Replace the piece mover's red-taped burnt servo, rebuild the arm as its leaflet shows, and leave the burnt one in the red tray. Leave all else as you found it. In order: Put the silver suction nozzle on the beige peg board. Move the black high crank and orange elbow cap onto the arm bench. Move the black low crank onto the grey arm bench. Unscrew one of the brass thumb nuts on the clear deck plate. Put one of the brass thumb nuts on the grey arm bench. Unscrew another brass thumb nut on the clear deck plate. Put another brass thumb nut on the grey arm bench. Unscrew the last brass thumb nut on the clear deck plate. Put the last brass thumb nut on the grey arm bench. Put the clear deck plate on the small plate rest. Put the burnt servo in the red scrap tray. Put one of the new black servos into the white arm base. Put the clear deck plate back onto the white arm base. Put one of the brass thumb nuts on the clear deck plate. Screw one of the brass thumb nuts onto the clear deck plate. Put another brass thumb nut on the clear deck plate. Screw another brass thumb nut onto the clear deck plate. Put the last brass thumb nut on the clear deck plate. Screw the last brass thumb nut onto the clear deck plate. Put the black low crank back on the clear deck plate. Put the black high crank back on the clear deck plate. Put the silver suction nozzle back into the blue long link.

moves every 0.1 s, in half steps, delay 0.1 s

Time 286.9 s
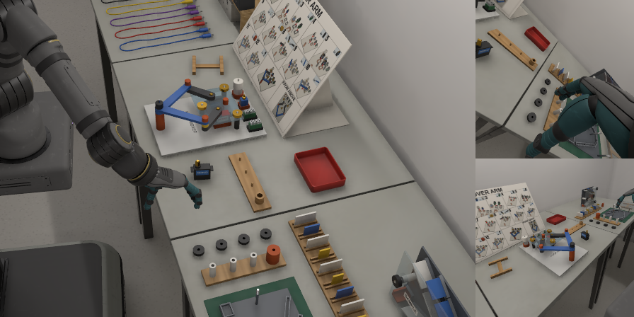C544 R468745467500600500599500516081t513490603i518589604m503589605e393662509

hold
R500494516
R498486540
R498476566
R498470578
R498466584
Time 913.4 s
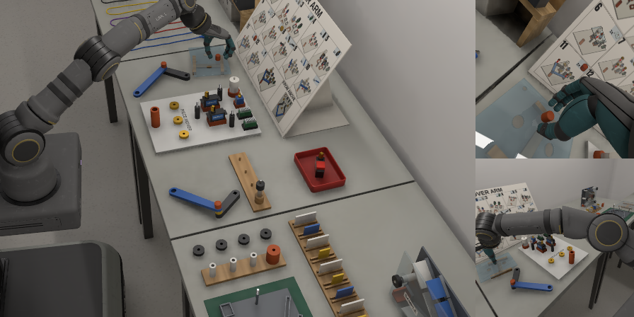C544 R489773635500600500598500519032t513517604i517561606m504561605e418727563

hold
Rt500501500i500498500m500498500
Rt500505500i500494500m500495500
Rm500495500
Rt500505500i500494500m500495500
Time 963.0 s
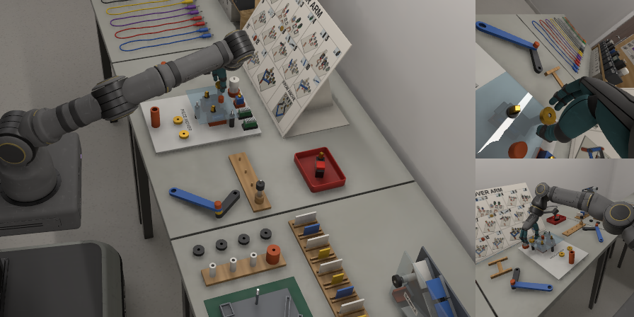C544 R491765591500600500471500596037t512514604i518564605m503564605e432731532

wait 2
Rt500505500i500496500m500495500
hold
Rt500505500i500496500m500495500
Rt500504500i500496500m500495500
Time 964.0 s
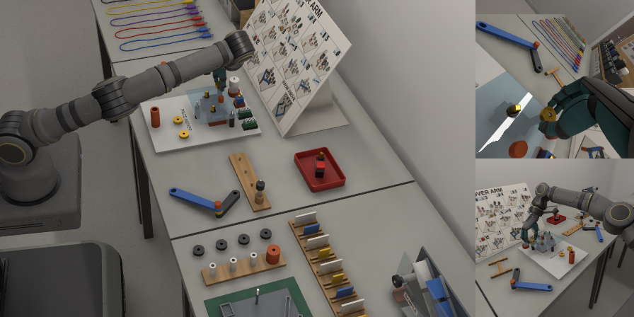C544 R491765591500600500471500596022t513521605i518556605m503555606e433731532

Rt500502500i500499500m500498499
Rt501508498i500497499m500497498
Rt501515496i500493498m500495498
Rt502517495i500491497m500494498
Rt501516495
Ri499490497m501493498
hold
R500498500500506500500
R500500500500522500500
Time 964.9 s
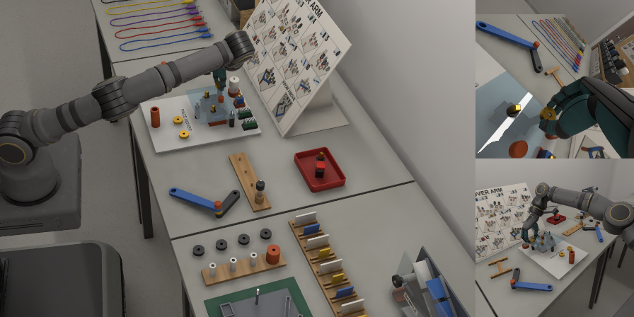C544 R491765591500600500471500596019t513523604i518554605m503553606e433731532

R500500500500538500500
R498500498500554500500
R498500498500562500500
R500500498500568500500e456440454
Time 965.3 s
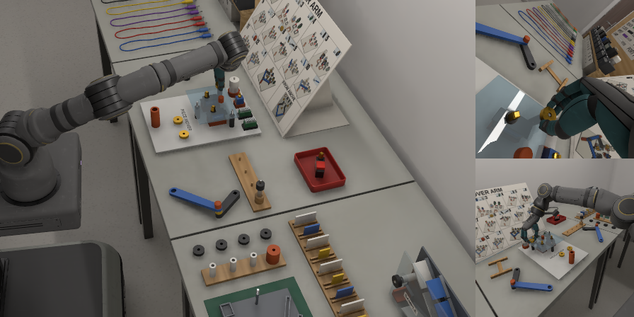C544 R491765591500600500490500599019t513522604i518554605m504553606e430726527

R500498500500570500500
R500498500500570500500
R500498500502570500500
R502498498502570500500
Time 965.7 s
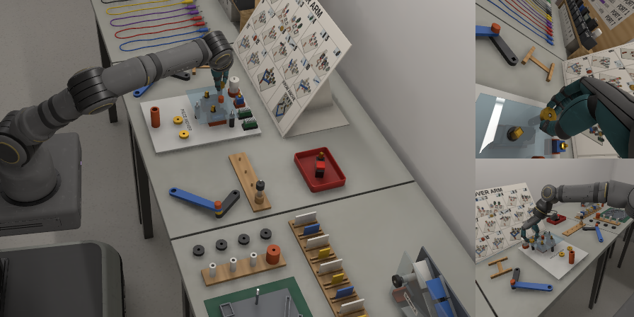C544 R491765591500600500526500596019t512522604i518554605m504553606e423717521

R502498498502570500500
R502498498500570500500
R500500498500570500500
R502500498500570500500
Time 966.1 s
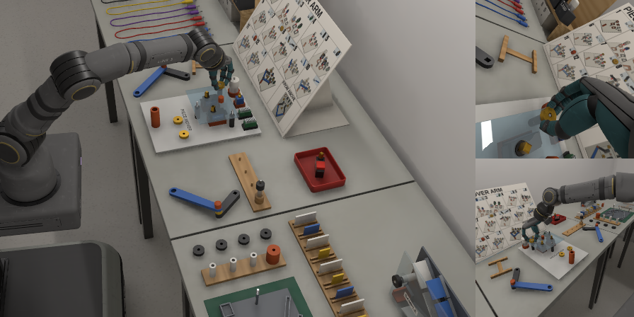C544 R491765591500600500559500580018t512523604i518554605m504553606e415709523

R502498498500570500500
R502498498500570500500
R502498498500570500500
R502498498500570498500t503516495
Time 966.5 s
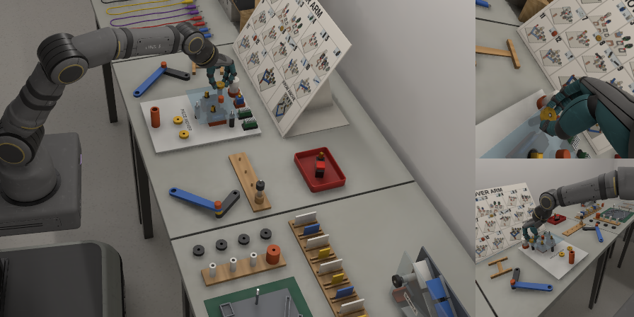C544 R491765592500600500584500554018t512523604i518554605m504553606e408704530

R502498500500570498500
R502498500500572498500
R502500500500572500500
R500500500500572500500
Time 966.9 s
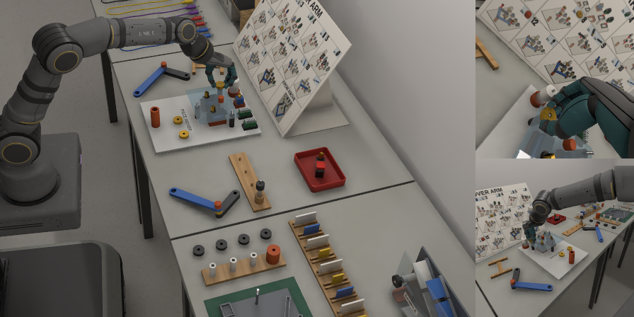C544 R491765591500600500598500519018t513523604i518554605m504553606e404702537

R500500500500570500500
R500498500500570500500
R502498500500570500500
R502498500500570500500
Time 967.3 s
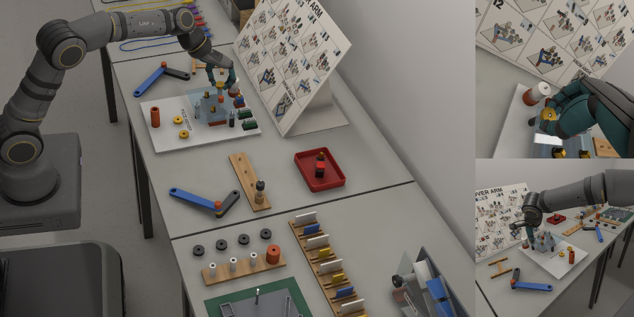C544 R491765591500600500598500482018t513523604i518554605m504553606e405704544

R502498500500570500500
R502500500500570500500
R500500500500570500500
R500500500500566500500
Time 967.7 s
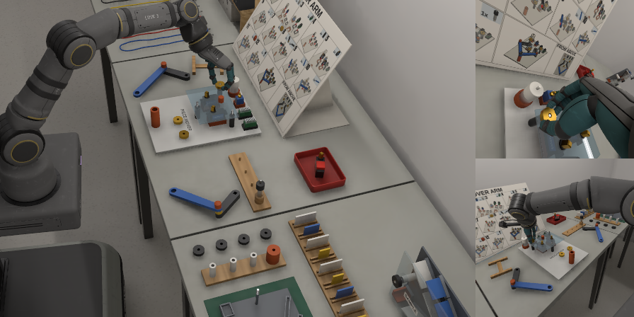C544 R491765591500600500585500448018t512522604i518553605m504553606e408709550

R500500500500554500500
R500500500500536500500
hold
hold
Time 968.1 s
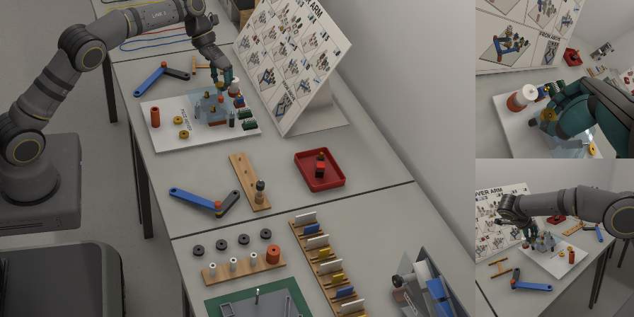C544 R491765591501600500568500427018t512523604i518553605m503553606e412715557

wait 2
Rt503514497i499493498
Rt501506499i500497499m500497499
Rt500499500i500501500m500501500
Rt500499500i500501500
Rt500498500i500502500m500502500
Rt500498500i500502500m500502500
Rt500495500i500504500m500505500
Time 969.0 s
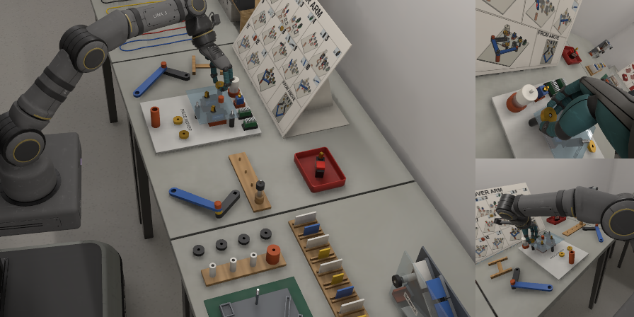C544 R491765592500600500567500425023t511521604i518556605m503556606e413716557

Rt501494500i500508500m500510499
Ri500506500
Rm500505499
hold
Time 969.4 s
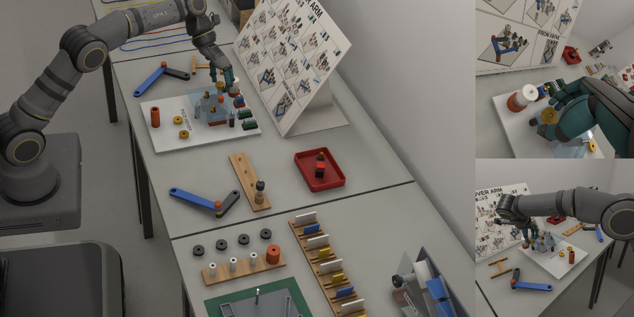C544 R491765592500600500567500425036t512515604i518563605m503565605e413716557

R500492498m500499500
R502484496
R502478498500486500500
R500480498500470500500
R500484498500446500500e476452454
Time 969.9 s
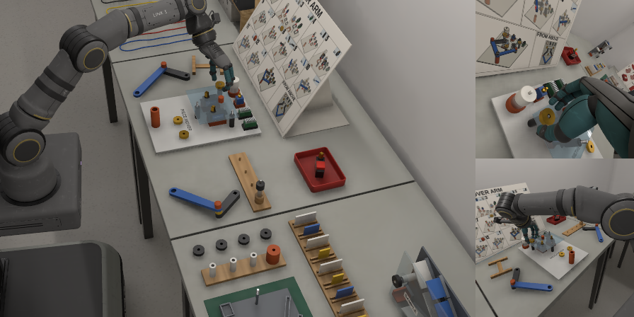C544 R491763592500600500567500426037t512515604i518563605m503564605e413716557

R500490498500424500500
R500494498500410500500
R498498500500402500500
R498498500502400500500
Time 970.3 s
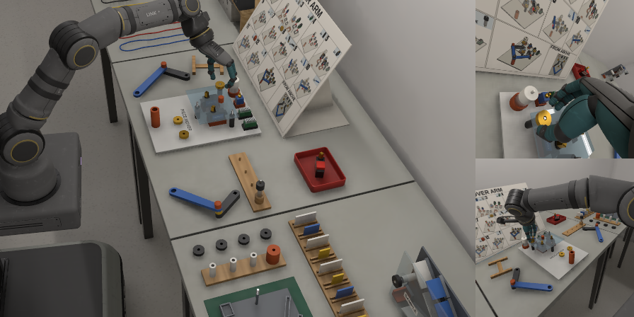C544 R492762592500600500588500452037t512514604i518563605m503564605e408708550

R500498498502398500500
R500498498502398500500
R500498498502398498500
R500500498502400498500
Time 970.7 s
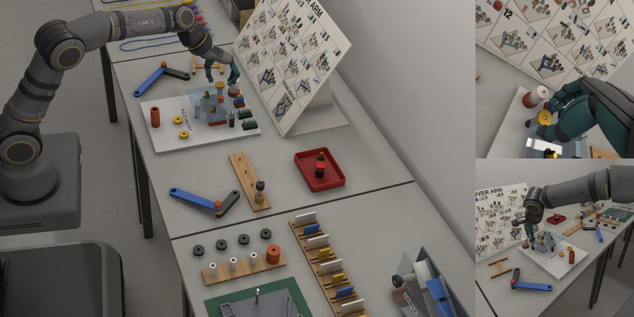C544 R491762592499600500600501504037t512514604i518563605m503564605e404702540

R500500500502400500500
R502498500500400500500
R502496500502400500500
R502494498502398500500
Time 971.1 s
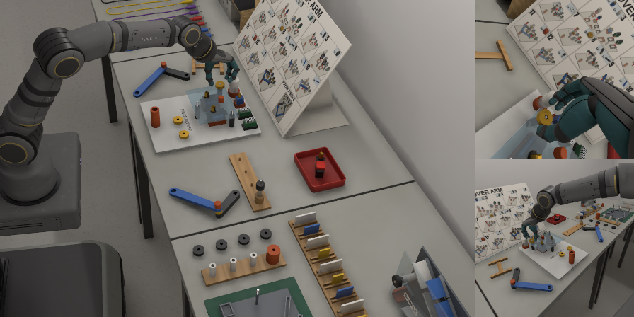C544 R491762592500600499584501554037t512514604i518563605m503564605e406702532

R502494498504398500500e576560444
R502496498504398502500
R502496498502398502500
R500498496502398502500
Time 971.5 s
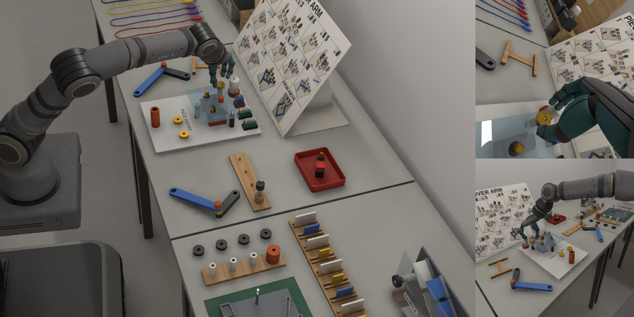C544 R491762592500600499545500589037t512514604i518563605m503564605e417710524

R500500496502398500500
R500502496502410500500
R500502498500424500500
R498508498500448500500
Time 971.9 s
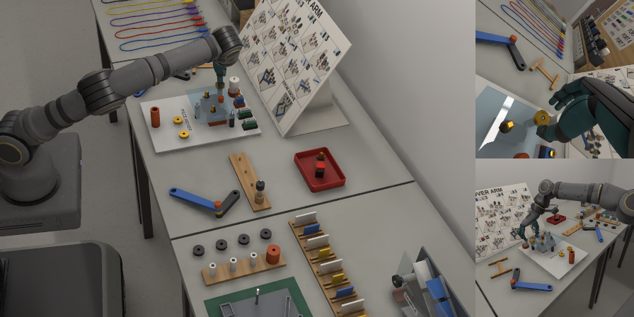C544 R491761592500600500493500600037t512514604i518563605m503564605e428723527

R498516498
R498522498
R500522498
R500518498
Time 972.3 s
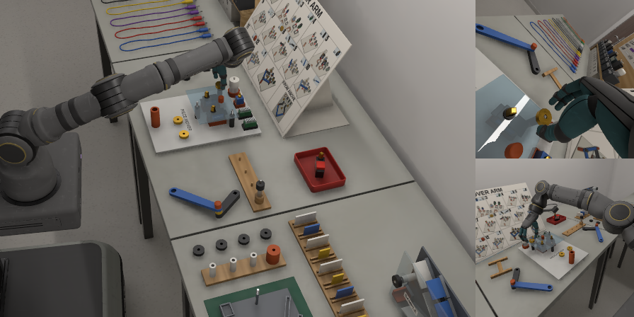C544 R491763592500600501471500596037t512514604i518563605m503564605e432730533

hold
hold
hold
hold
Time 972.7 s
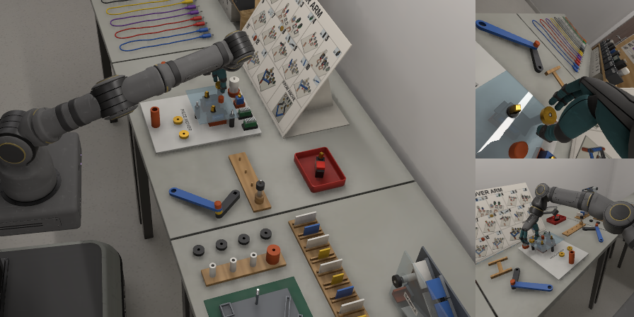C544 R491765591500600500471500596037t512514604i518563605m503564605e432730532

Rt500504500i500496500m500496500
Rt500505500i500495500m500495500
hold
Rt500504500i500496500m500495500
Rt500504500i500496500m500495500
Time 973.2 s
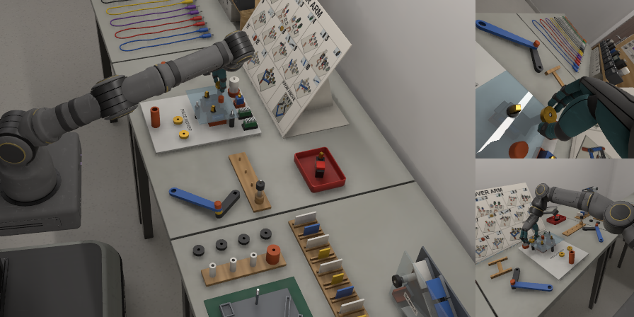C544 R491765591500600500471500596027t512519604i518558605m503559605e432730532

Ri500496500m500495500
R500498500t500499500i500496500m500495500
Ri500495500m500495500
Ri500501500m500495500
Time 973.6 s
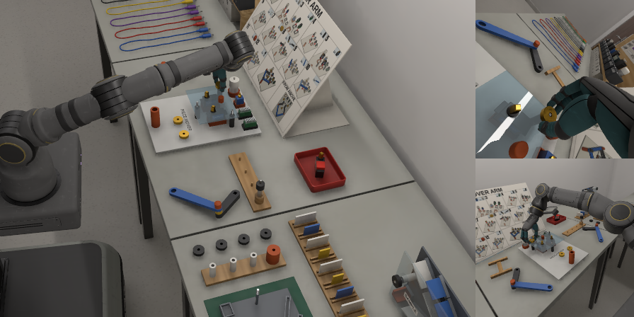C544 R491765591500600500471500596023t512519604i518555605m503554605e432730532

Rt500503500i499499500m500500499
Rt501510498i499495498m500498498
Rt501513497i499492498m501497498
hold
Rm500496499
Ri500492498
R500498500500506500500
R500500500500520500500
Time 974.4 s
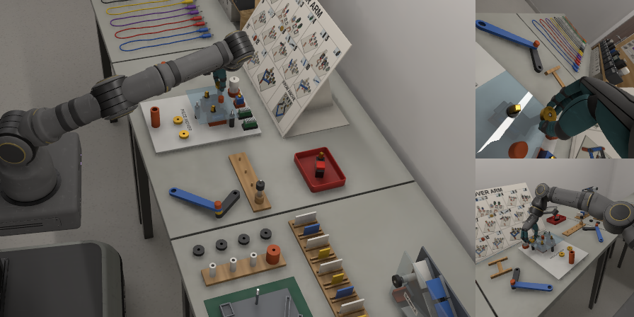C544 R491765592500600500471500596020t513521604i518554605m503552605e432730532

R500500500500538500500
R500498500500554500500
R500498500500564500500
R500498500500568500500
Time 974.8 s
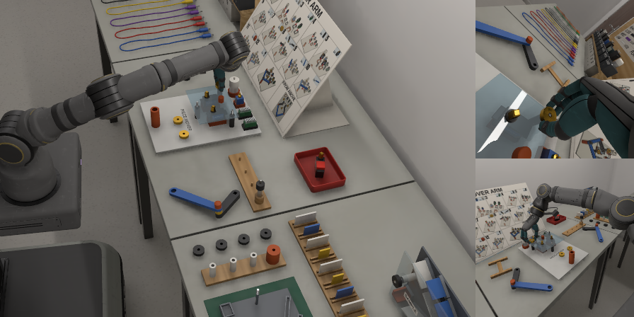C544 R491765592500600500490500599019t512521604i518553605m503552605e428723526

R502500500500570500500
R502498500502570500500
R502498498502570500500
R502498498502570500500
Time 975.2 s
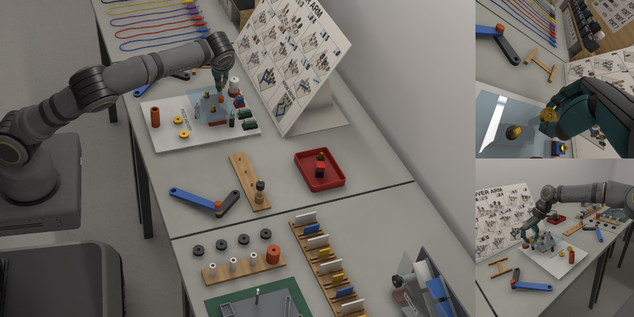C544 R491765592500600500522500598019t512520604i518552605m503551605e423716523

R502500498500570500500
R502498498500570500500
R502500498500570500500
R502498498500570500500
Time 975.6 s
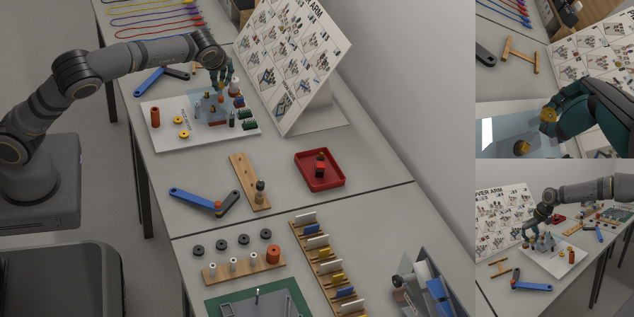C544 R491765592500600500556500583019t512521604i518552605m503551605e415708525

R502498498500570500500
R502498498500570500500
R502498498500570498500t503512498i499494498
R502498500500570498500
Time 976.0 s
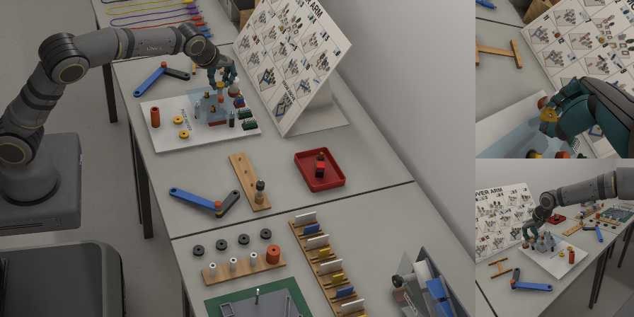C544 R491765592499600500585500553019t512521604i518552605m503552605e406703533

R502498500500570498500
R502498500500570500500t503513497i499492497
R504498500500570500500t503515496i499491497m501497499
R504498500500570500500t503517496i499490497m501496499
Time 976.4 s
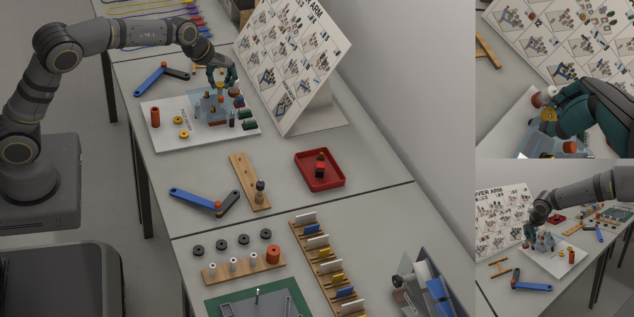C544 R491765592500600500597500524019t512521604i518553605m503552605e404702539

R502498500500572498500t503517495
R502498500500572498500e514520538
R502498500500572498500
R502498500500570500500
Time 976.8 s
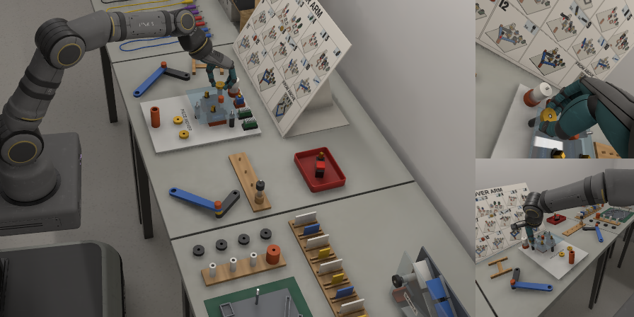C544 R492765592500600500598500482019t512521604i518552605m503552605e405705546

R502500500500570500500
R502500500500570500500
R502500500500568500500
R502500498500566500500
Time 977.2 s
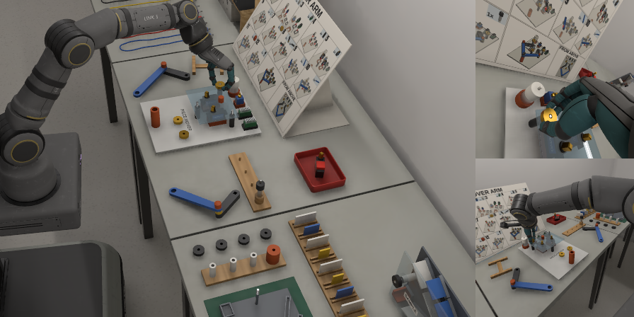C544 R492765591500600500588500452019t511521604i517552605m503552605e408708551

R500500498500554500500
R500500498500536500500
hold
R502500500500508502500t506516496i500491497m500495498
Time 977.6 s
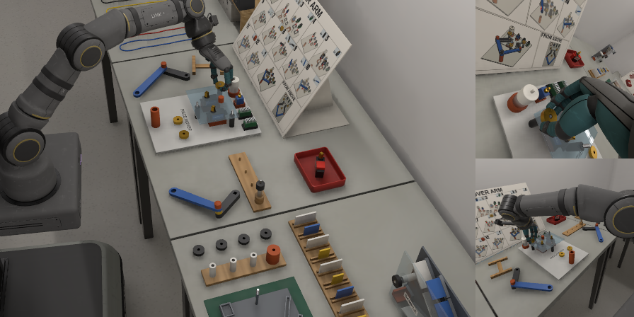C544 R492765591501600500568499427018t511521604i517552605m503552606e412715557

hold
hold
R502500500
R500500498500500500500
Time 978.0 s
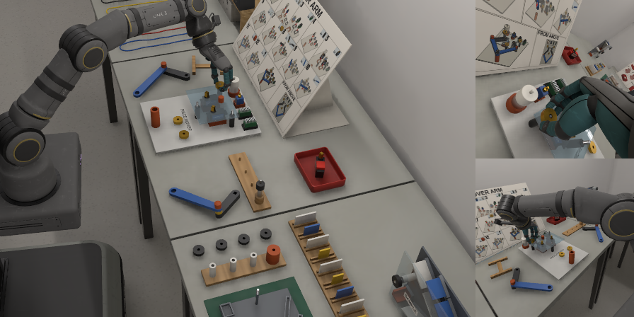C544 R492765591501600499567499425018t512521604i518552605m503552605e412716558

hold
hold
hold
R500500498500500500500
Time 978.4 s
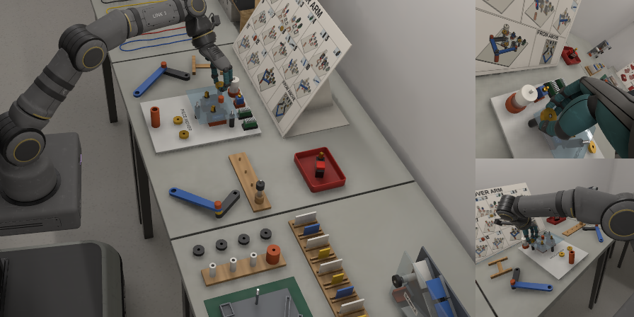C544 R492765591501600499566499425018t513521604i518552605m503552605e412716558

hold
hold
hold
Rt503513496i499493497m501497498
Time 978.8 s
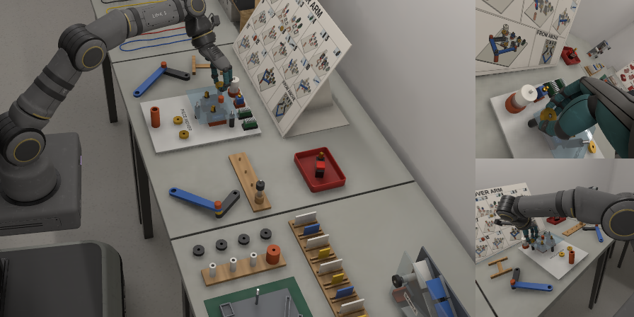C544 R491765591502600499566498425018t513521604i518552605m503552605e412716558

Rt501505499i499497499m500499499
Rt500499500i500501500m500501500
Rt500499500m500501500
Rt500498500i500502500m500502500
Rt500498500i500502500m500503500
Rt500495500i500506500m500507500
Rt500493500i500509500m500510500
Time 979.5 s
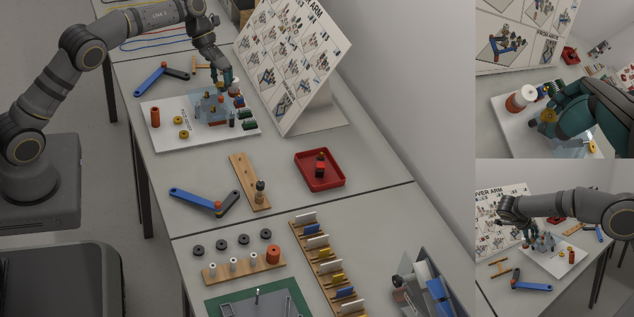C544 R491765591501600499566498425026t513518604i518556605m503556605e412716558

Rt500496500
Rt500499500
hold
hold
R502498498t500501500
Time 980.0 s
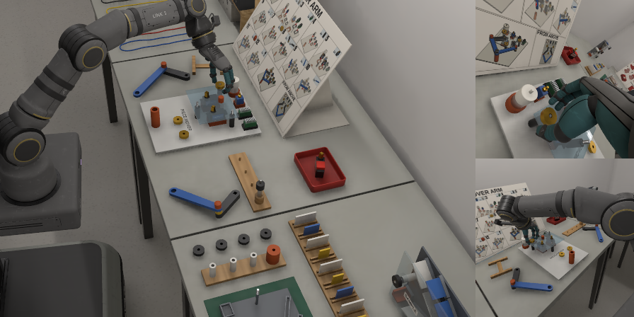C544 R491765591501600499566498425037t513514604i518563605m503564605e412716558

R500492498502500502500
R500484500502498502500i499500500
R500478500502484502500
R502478500502468500500
R502484498500442500500
